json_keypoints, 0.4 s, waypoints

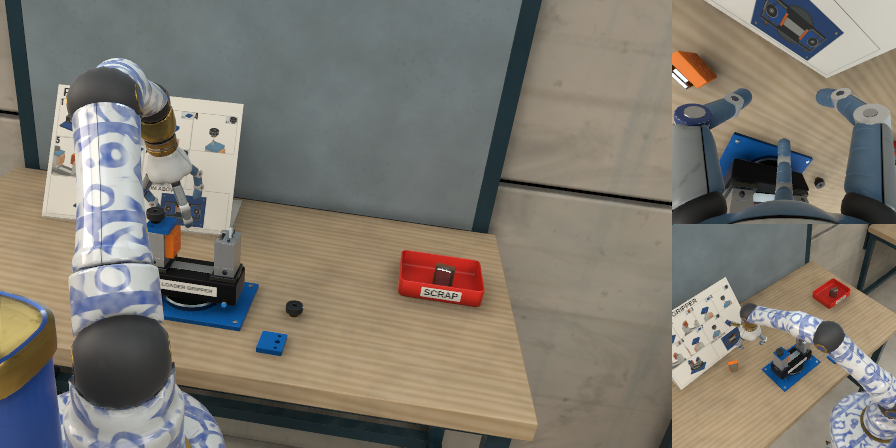R 645 212 101, 29 -10 -95, 17 -97 15, 81, tips 0 -48 147, 42 24 146, -42 25 147. Camera -469 -332 706, 88 17 -45, 24 -97 10
{"arm": {"points": [610.9, 223.5, 215.8, 637.0, 261.2, 94.0, 653.9, 163.0, 108.9], "thumb": [0.0, -48.3, 146.8], "index": [41.7, 24.0, 146.4], "middle": [-42.1, 24.6, 146.9]}}

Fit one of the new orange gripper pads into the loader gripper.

{"arm": {"points": [596.8, 329.0, 193.4, 621.4, 367.0, 71.3, 636.4, 268.2, 85.4], "thumb": [0.0, -48.5, 146.8], "index": [41.3, 23.7, 146.6], "middle": [-42.5, 24.5, 146.9]}}
